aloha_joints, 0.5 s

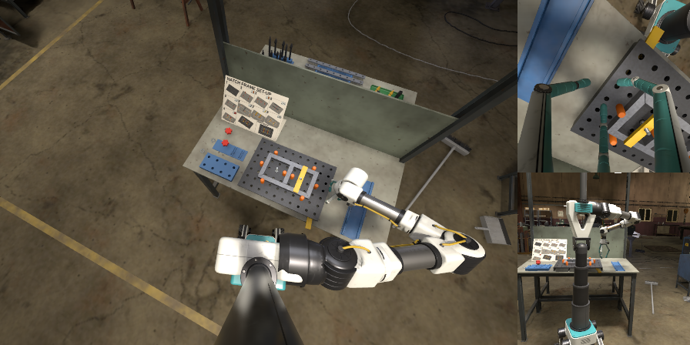R joints 56 82 -92 133 61 -69 -21, 350 -376 943, 0 1 -100, 23 97 1, 59, tips 0 -36 200, 31 18 200, -31 18 200. Torso joints 542. Base. Camera 31 -20 2041, 36 5 -93, 11 -99 -1
[0.984, 1.439, -1.599, 2.321, 1.070, -1.198, -0.359, 0.33, 0.000, -0.036, 0.200, 0.031, 0.018, 0.200, -0.031, 0.018, 0.200, 0.542, 0.000, 0.000, 0.000]

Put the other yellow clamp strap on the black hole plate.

[0.984, 1.439, -1.599, 2.313, 1.073, -1.194, -0.366, 0.33, 0.000, -0.035, 0.200, 0.031, 0.017, 0.200, -0.031, 0.018, 0.200, 0.542, -0.108, 0.077, 0.000]
